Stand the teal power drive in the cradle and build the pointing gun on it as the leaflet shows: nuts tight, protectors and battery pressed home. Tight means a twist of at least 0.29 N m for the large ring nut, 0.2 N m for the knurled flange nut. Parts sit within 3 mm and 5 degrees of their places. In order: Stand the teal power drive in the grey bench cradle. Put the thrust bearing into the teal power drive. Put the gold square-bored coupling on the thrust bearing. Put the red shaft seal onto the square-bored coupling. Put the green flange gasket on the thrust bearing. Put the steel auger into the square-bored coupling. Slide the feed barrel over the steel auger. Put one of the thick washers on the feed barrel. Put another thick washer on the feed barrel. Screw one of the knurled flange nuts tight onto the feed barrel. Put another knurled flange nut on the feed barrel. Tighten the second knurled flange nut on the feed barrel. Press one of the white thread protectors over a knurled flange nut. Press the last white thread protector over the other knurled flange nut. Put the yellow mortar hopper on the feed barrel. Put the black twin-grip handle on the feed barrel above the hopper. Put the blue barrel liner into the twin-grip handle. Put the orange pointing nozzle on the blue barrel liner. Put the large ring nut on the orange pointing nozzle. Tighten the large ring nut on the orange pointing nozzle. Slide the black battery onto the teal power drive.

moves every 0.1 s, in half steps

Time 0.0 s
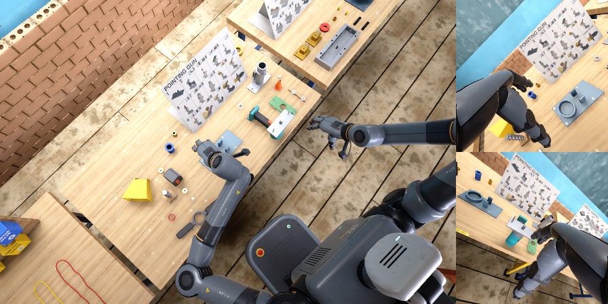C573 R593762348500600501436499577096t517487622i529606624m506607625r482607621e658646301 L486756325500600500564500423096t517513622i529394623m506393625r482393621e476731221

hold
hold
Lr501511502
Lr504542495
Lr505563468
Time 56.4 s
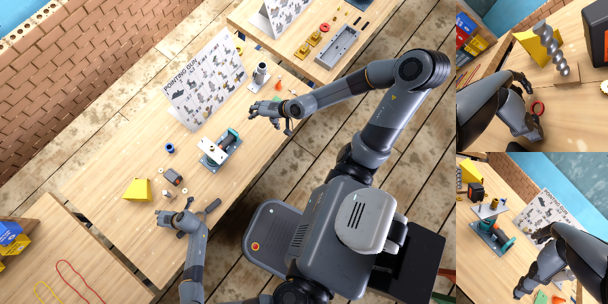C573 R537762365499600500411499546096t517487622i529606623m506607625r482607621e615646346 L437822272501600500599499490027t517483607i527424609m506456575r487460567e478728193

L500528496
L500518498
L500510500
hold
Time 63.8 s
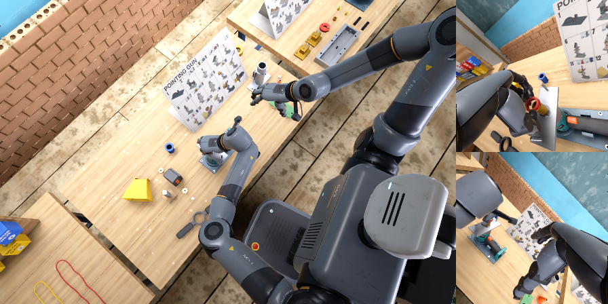C573 R537731365499600500411499546096t517487622i529606623m506607625r482607621e615615346 L484776340500600502600500492013t517475607i526435608m506456570r487459563e494704250

L498506500502500496500
L498508500500500496500
L498508500i500501500
L502504500500500498500
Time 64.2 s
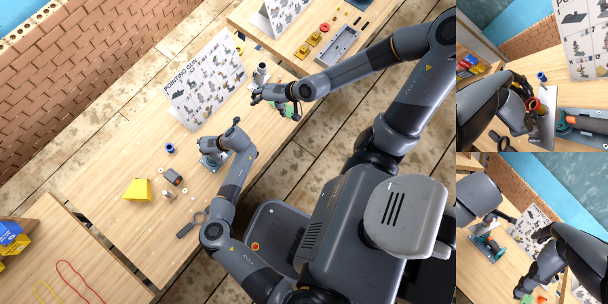C573 R537731364499600500411499546096t517487622i529606623m506607625r482607621e615615346 L484778340502600502600498492013t517475607i526435609m506456570r487459563e494704249

L502500500t500501500i500499500
Lt500502500i500499500
Lt500502500i500498500
hold
hold
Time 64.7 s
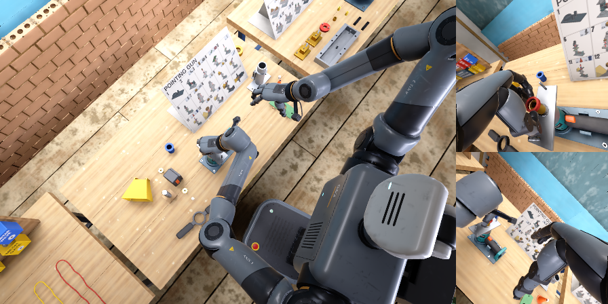C573 R537731365499600500411499546096t517487622i529606623m506607625r482607621e615615346 L484777340503600502600497492017t517478607i526433609m506456570r487459563e494704249

hold
L500500500
L500502500
hold
L500504500i500501499
L500504500
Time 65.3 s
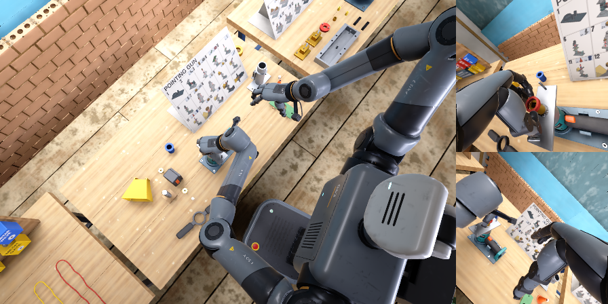C573 R537731365499600500411499546096t517487622i529606623m506607625r482607621e615615346 L484778340503600502600497492017t517478607i526433609m506456570r487459563e494705249

L500504500
L500504500
hold
hold
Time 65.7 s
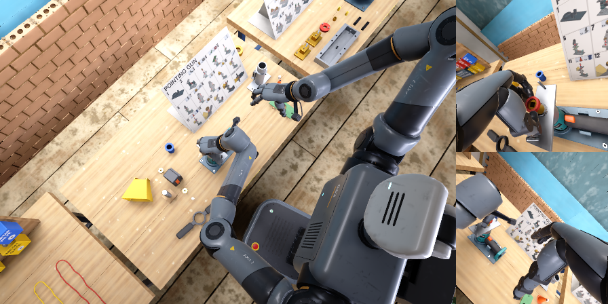C573 R537731365499600500411499546096t517487622i529606623m506607625r482607621e615615346 L484779340503600502600497492016t517478607i526433608m506456570r487459563e495705250

hold
L500500498t501498500i500501500m500500504r500501503
L500502498502500500500m500500502r500501501
L500504500t500498500i500502500m500500499
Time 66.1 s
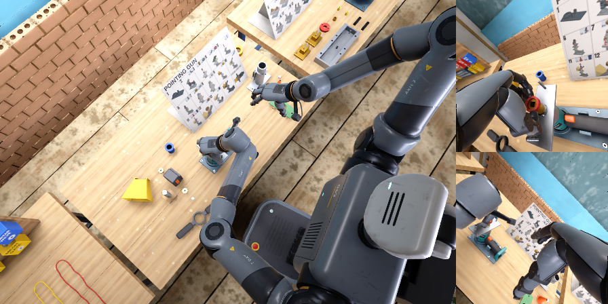C573 R537731365499600500411499546096t517487622i529606623m506607625r482607621e615615346 L484779340503600503600497492015t517477608i526433608m506456573r487460564e495705249

L500504500504500500500t500498499r500499498
L500504500i500503499m500500497r500499498
L500504498504500500500
L500504498504500500500r500500499
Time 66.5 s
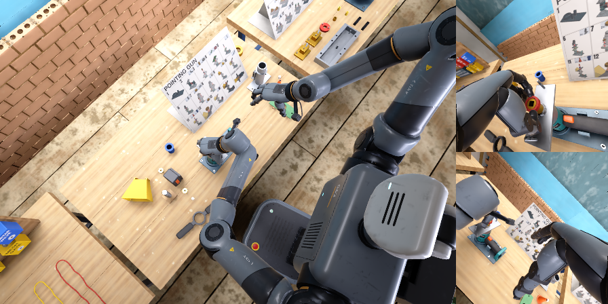C573 R537731365499600500411499546096t517487622i529606623m506607625r482607621e615615346 L484780340503600505600497492015t517476607i526433609m506456569r487459562e494706248

L500504500504500500500
L500504500504500500500
L500504498504500502500
L500504500
